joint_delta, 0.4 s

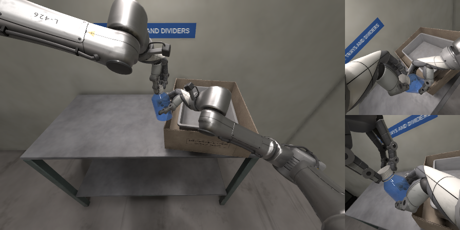R joints 45 36 -44 129 32 -65 105, 592 39 257, 1 82 -57, 100 -2 -1, 43, tips 13 18 134, 24 76 136, 6 78 135, -12 78 131. L joints 119 58 -99 126 76 -57 81, 590 40 349, 0 0 -100, -94 33 0, 25, tips 14 -26 134, 26 -64 134, 7 -71 135, -11 -62 132. Torso joints 657. Camera 140 -1 603, 75 -1 -66, -1 -100 0

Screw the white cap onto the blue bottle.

R500499501501499498502485t502540488i498475492m500489497r500495499 L488511510497511530427485t505462487i496519492m500516493r500500500
